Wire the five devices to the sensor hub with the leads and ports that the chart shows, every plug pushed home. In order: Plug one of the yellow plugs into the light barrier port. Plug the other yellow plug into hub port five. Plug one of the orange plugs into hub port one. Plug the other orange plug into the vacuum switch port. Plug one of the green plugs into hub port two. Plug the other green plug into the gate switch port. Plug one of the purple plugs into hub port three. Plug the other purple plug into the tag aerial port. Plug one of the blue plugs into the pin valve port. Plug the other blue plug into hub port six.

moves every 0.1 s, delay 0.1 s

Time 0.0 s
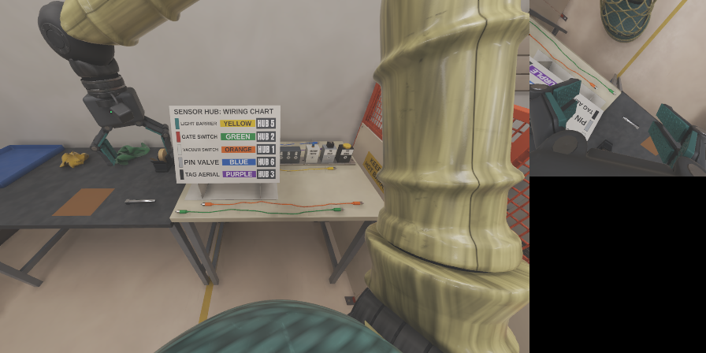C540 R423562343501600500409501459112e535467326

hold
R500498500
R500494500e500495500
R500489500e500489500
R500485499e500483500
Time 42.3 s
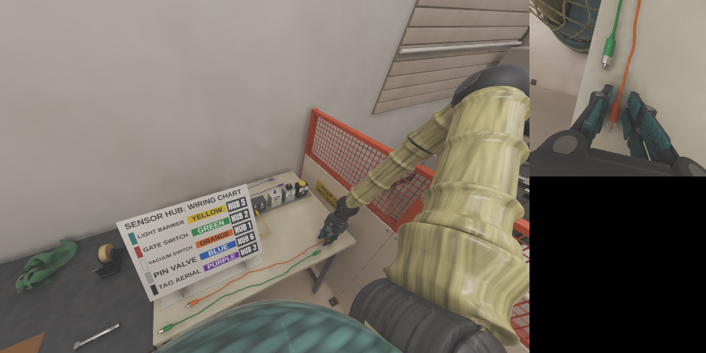C540 R573699362481598492461500592027e620529351

R500501500500500500473e499501501
Re501501500
hold
hold
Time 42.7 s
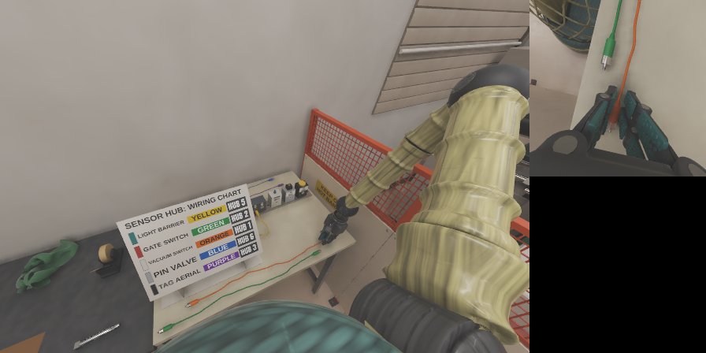C540 R573699362481598492461500592014e620528351

hold
hold
hold
R498490498500499500500
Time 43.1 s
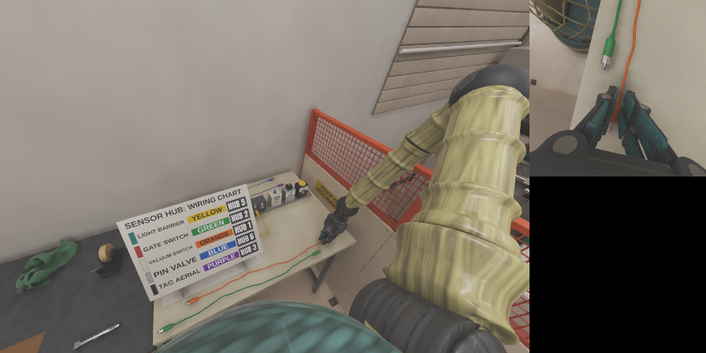C540 R573699362481598492461500592014e620528351

R495478497500496500500
R485465499501490500500
R474459501501484501500e510479480
R462464508502480501500e505489489
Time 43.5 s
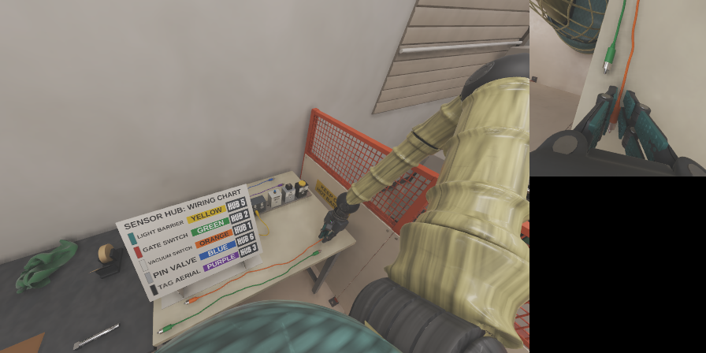C540 R569688362481598492452498588014e621519344

R453476514503477502500e500502501
R449484519503476503500
R449487520502476504500
R449487519502476504500e492516516
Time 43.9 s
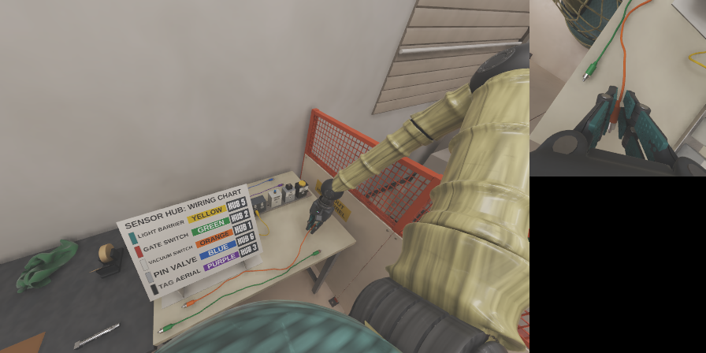C540 R550678368482598489426494566014e619521348

R447487517503477505500e488516518
R446488516503477505500e483515520
R446490514502477505500e479515521
R444492512501476505500e474515523
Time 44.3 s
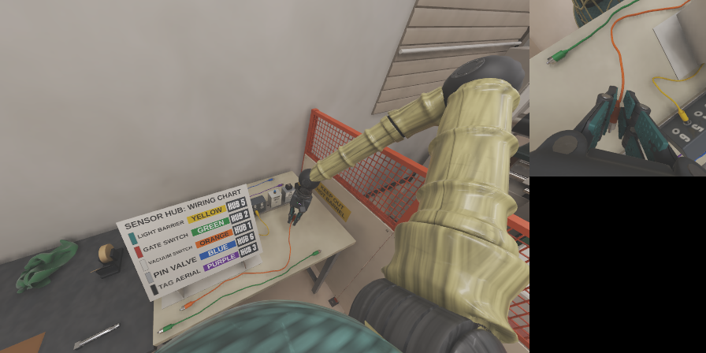C540 R528673376481597486408487536014e611527357

R444494509501477506500e470516524
R443496506501478506500e468515524
R442498502501479506500e465516523
R441501499500479505500e461517523
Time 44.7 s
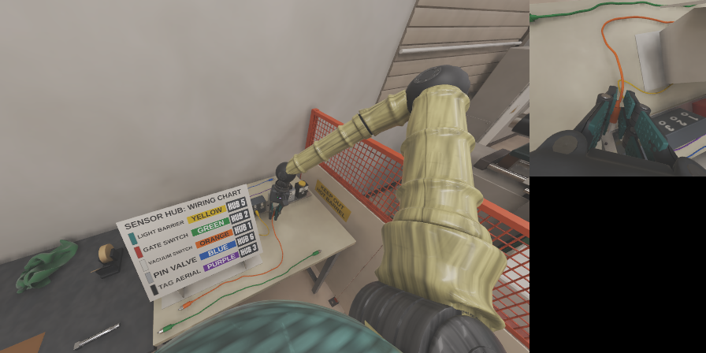C540 R507671380480596480402481507014e600532365

R441503496499480505500e457519523
R441505494499481505500e456518521
R442507491500482504500e453518519
R444512487500486503500e449517517
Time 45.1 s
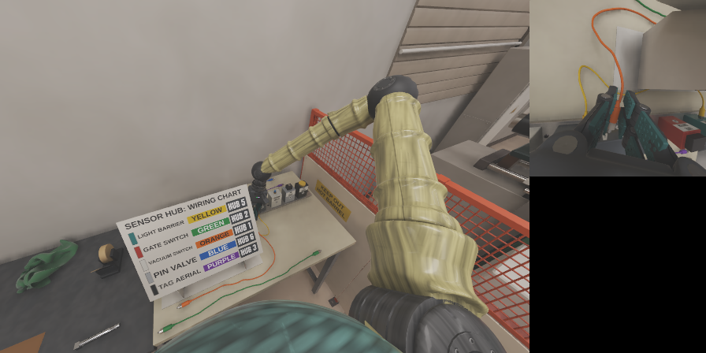C540 R479673378482594473407474474014e576541377

R450517484500490502500e450517514
R464526486500493501500
R481531491
R493528496
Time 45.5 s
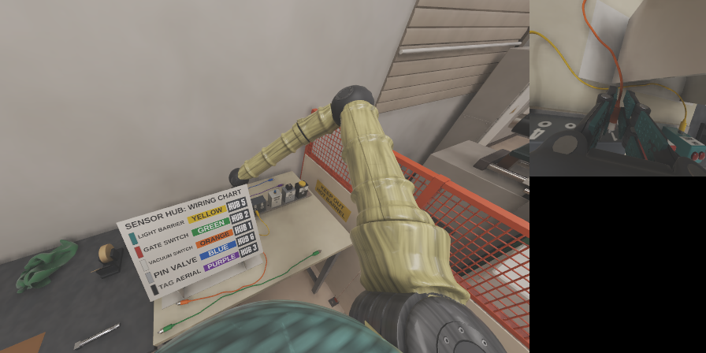C540 R461682373485594470412473461014e558548382

R499519498
R500510499
hold
hold
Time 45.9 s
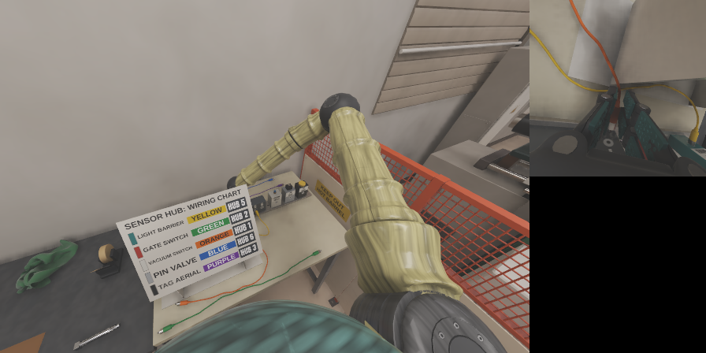C540 R459689372484594470412472462014e555551383

hold
hold
hold
hold
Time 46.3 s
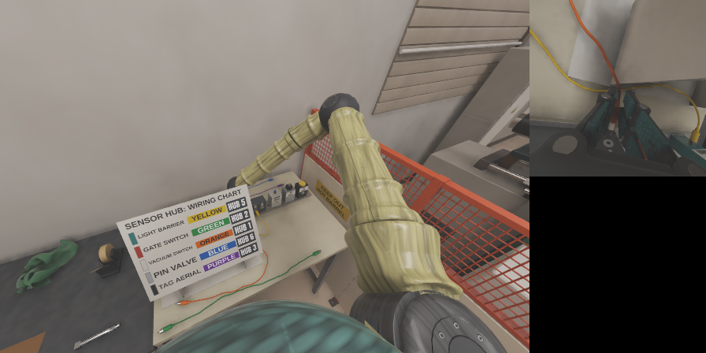C540 R459689372484594470412473462014e555551383

R500500500
hold
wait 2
R499500501
R497500502
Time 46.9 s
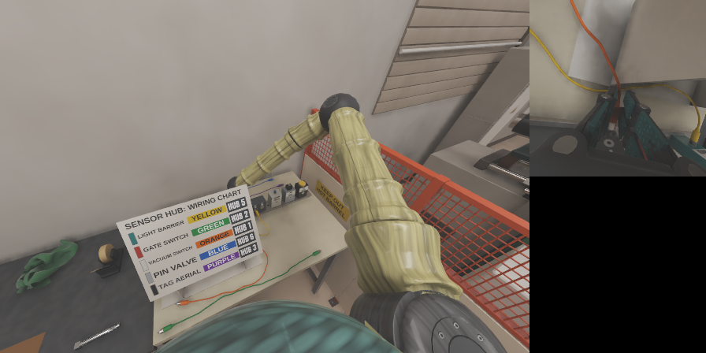C540 R460689372484594470412473462014e555551383

R496500503e501506501
R496500504e501506501
R497499504e500502500
R496498505
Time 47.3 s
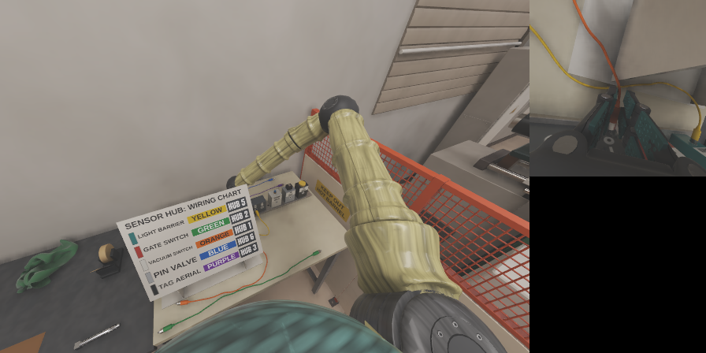C540 R458689374484594470412473462014e555552383

R496499504
R497500504
R498500505
R498499506
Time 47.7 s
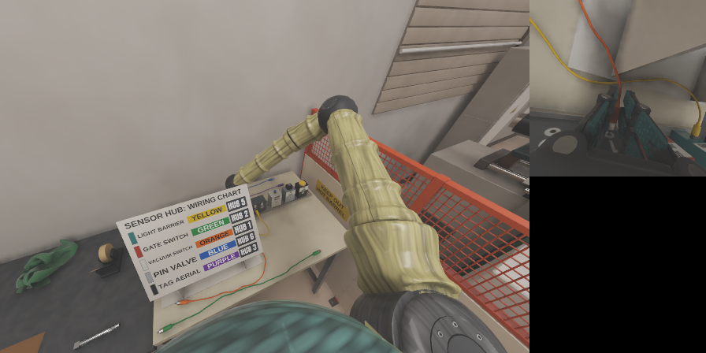C540 R457688376484594470412473462014e555553383

R498500505
R497500507
R497500508
R497499509
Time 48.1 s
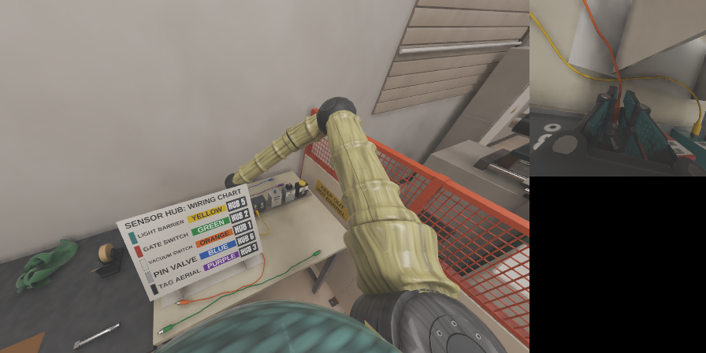C540 R456688378484594469412472461014e554554384

R497499509
hold
hold
hold
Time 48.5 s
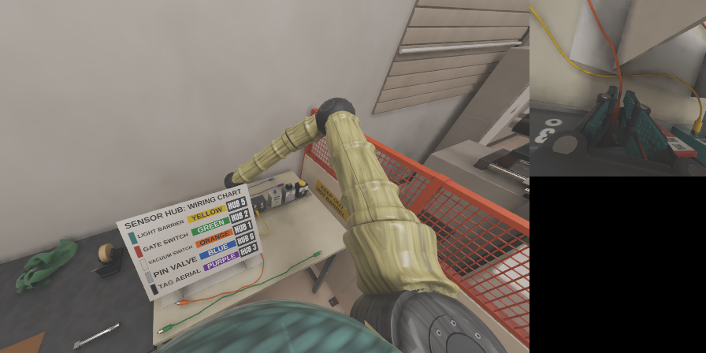C540 R456688379484594469412472461014e553554384

hold
hold
hold
hold
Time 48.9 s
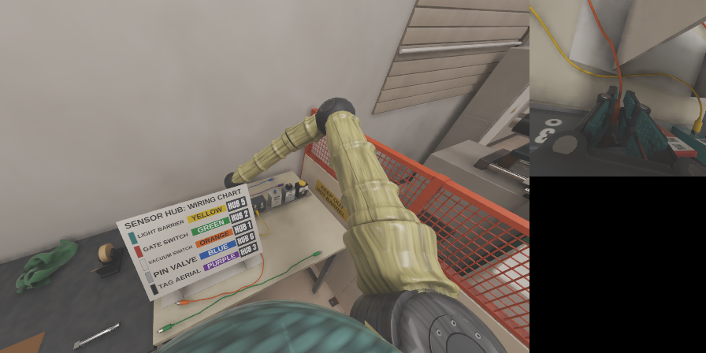C540 R455688379484594469412472461014e553554384

hold
hold
hold
hold
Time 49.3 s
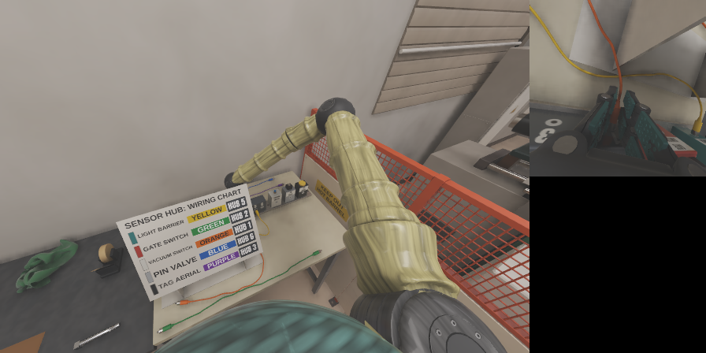C540 R455688379484594469412472461014e553554384

hold
R500500500500500500500
hold
hold
hold
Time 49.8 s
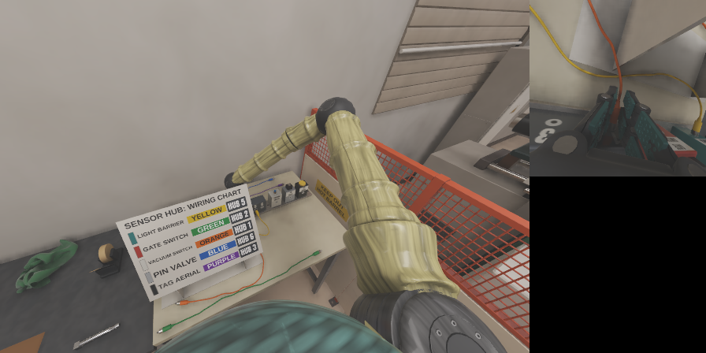C540 R456688379484594469412472461014e553554384

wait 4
R500500499500500500513
hold
hold
hold
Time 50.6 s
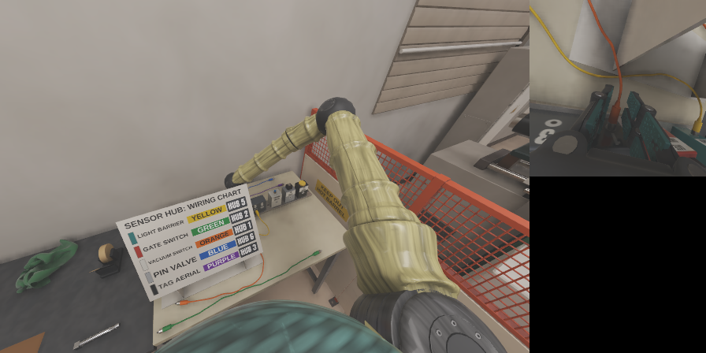C540 R456688378484594469412472461027e554554384

R500497501
R502488505501500500500
R507479510
R520470511502499500500
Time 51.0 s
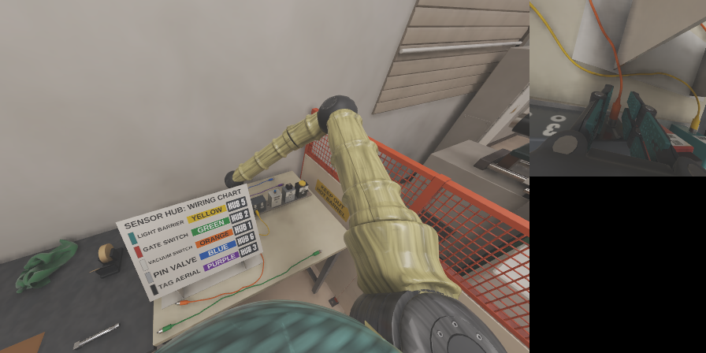C540 R457684381484594470412473461027e556550383

R534469509503497499500e535477491
R548476507505496499500e544477488
R556486505506495498500e547480486
R558491502505495498500
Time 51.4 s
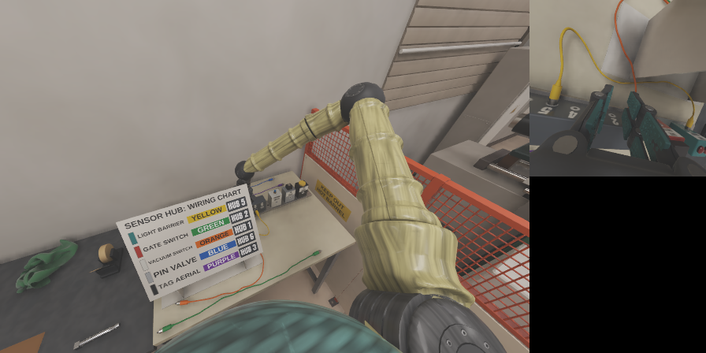C540 R476674384486596476414476455027e574541378

R557493497504495497500
R556496487503495496500e540486483
R553500476502495495500e535490484
R546506465499497494500e525492488
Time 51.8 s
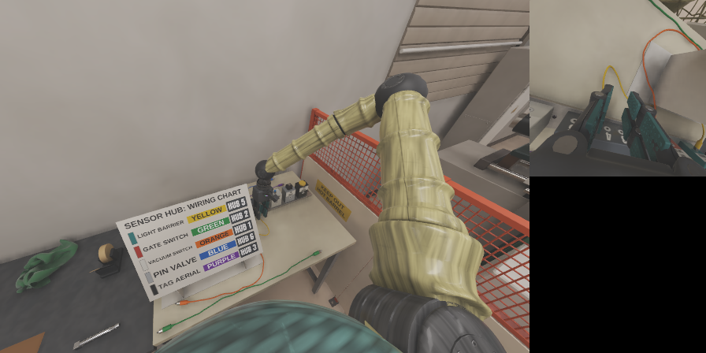C540 R499672379492598480417482448027e591535370

R538509457497498493500e514494492
R531512452496499492500e505495496
R526514448495499492500e497498500
R523514446494498492500e491500504
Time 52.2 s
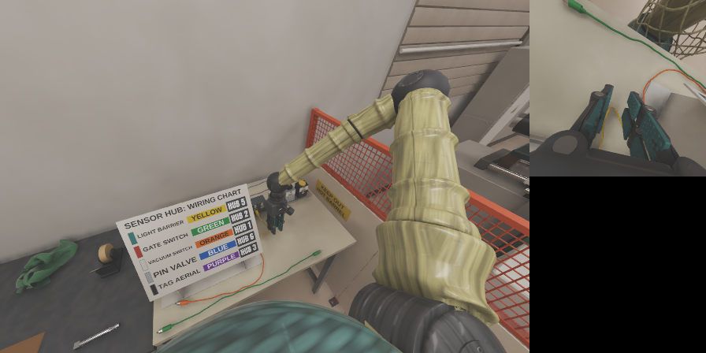C540 R514676359501597475416487447027e596533368

R520514446495497493500e485501506
R511514444496495494500e473501511
R499513444498491495500e457503516
R482510448501487497500e438503520
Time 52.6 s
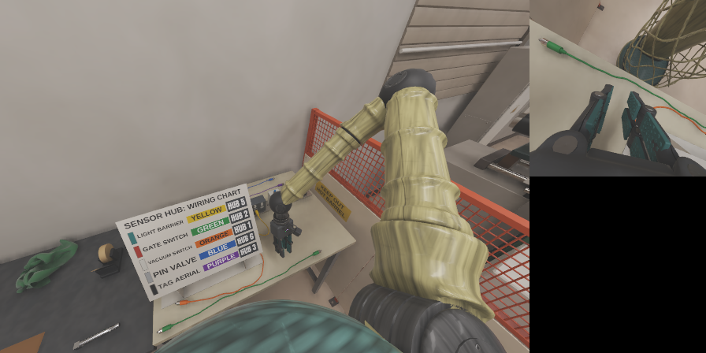C540 R518682336512595471420491441027e584534372

R468508454503484499500e425504520
R457505464505482501500e419505515
R451503472507482503500e419505509
R447501477509482504500e420506503
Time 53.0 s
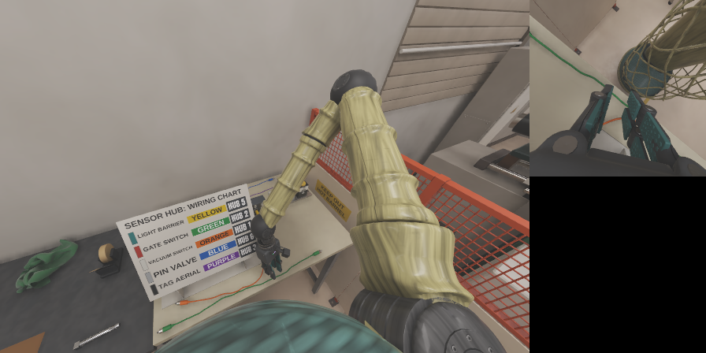C540 R502685320518597482438497422027e550536379

R447500479509482505500e425504498
R446500479509482505500e424505492
R445500480510482504500e425504488
R445501480511482504500e425506482
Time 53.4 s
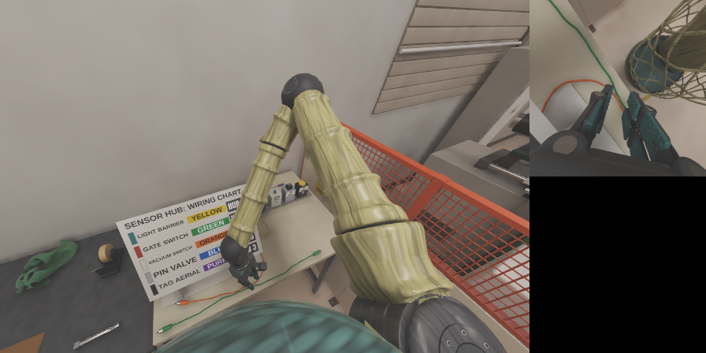C540 R479685311515599500461506408027e516538376

R446501481511482504500e429504478
R446500481511482504500e431501473
R446500481511482504500e433503467
R447500481511483504500e438502464
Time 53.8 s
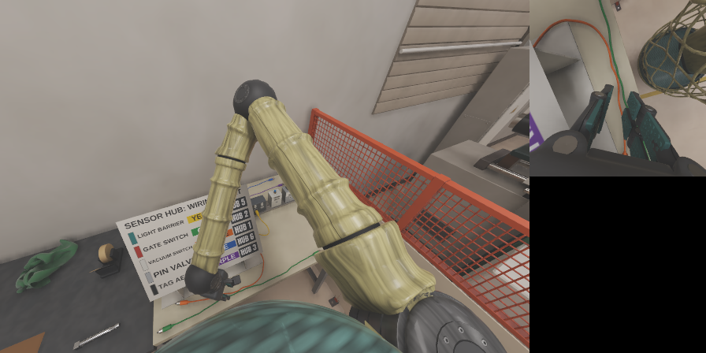C540 R456686303507598519486520403027e485539364

R450500482511484504500e444501463
R457501485510486504500e455503469
R464502488508489503500e472514484
R475502492505493502500e490521500
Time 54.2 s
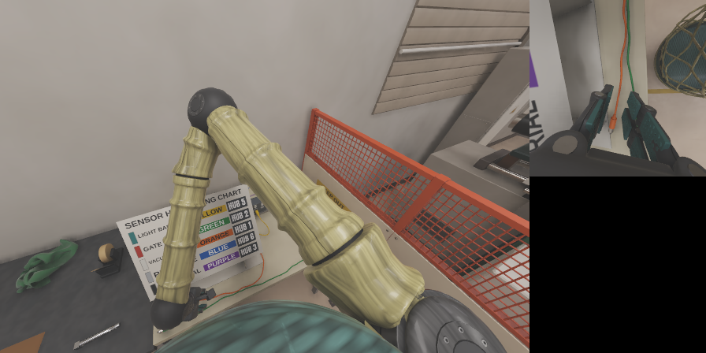C540 R437686297497594533505533406027e466542353

R484502496502496501500e497516503
R493502500e498506500
Re499501499
hold
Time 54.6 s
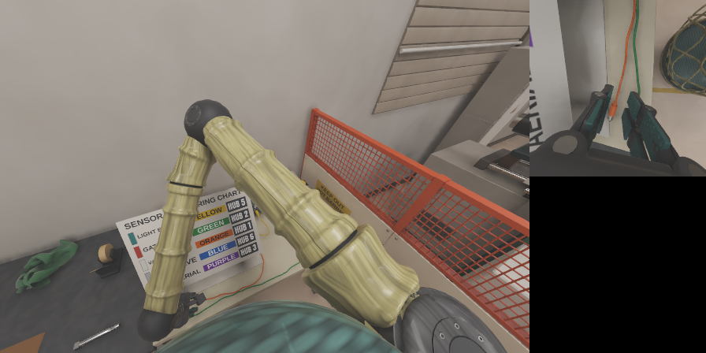C540 R433687295496594535508535407027e465546353

R500500500
hold
R500500500501500500497
R497503500
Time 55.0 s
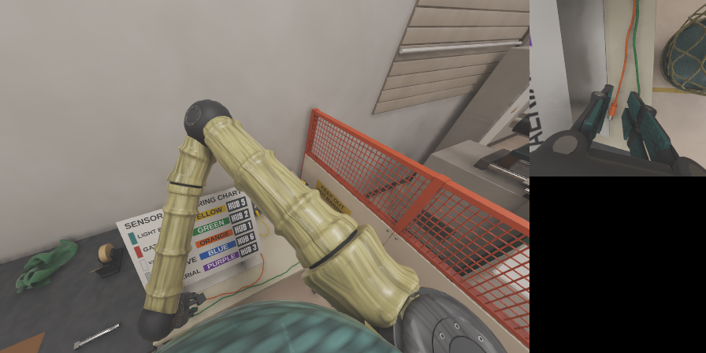C540 R433687295495594535508535407027e465546352

R493509501500499500496
R492515503499499500500
R493519506e502521508
R495519506e511533518
